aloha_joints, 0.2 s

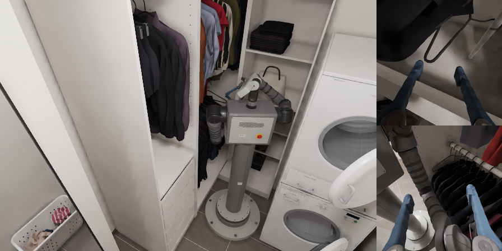R joints 65 23 -50 109 -92 95 -77, 354 79 1142, -47 73 -50, 79 60 13, 124. L joints 16 -3 -31 103 -20 -75 -21, 654 75 925, 93 16 -32, 30 14 94, 75. Camera -1323 350 2230, 77 4 -63, 4 -100 -1
[0.279, -0.056, -0.550, 1.806, -0.352, -1.311, -0.369, 0.60, 1.130, 0.400, -0.868, 1.907, -1.601, 1.658, -1.349, 1.00]

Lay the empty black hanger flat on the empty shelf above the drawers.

[0.280, -0.057, -0.547, 1.807, -0.344, -1.315, -0.375, 0.61, 1.129, 0.399, -0.867, 1.907, -1.600, 1.657, -1.349, 1.00]
